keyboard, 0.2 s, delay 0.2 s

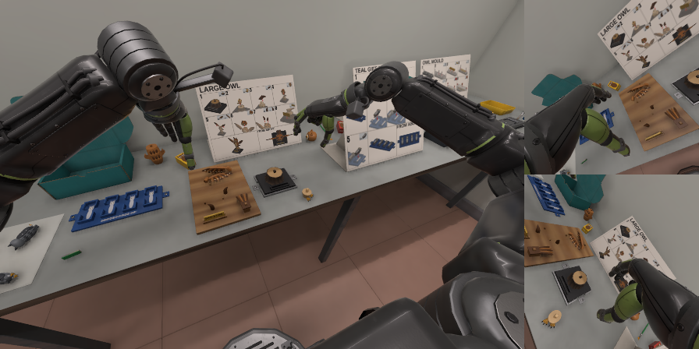R 144 298 489, -8 98 16, -81 -16 57, 70, tips 15 5 125, 24 90 126, 6 89 125, -10 40 66, -22 39 60. L -171 252 360, 0 100 0, 37 0 -93, 96, tips 15 12 123, 21 -106 124, 4 -106 125, -13 -107 122, -28 -104 102. Base. Camera 505, 0 68 73, 100 0 0

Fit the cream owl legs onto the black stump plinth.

R> d3 f39 s17 k3 q4 l2 x12 thumb 0 1 0 index 0 -2 0 middle 0 -3 0
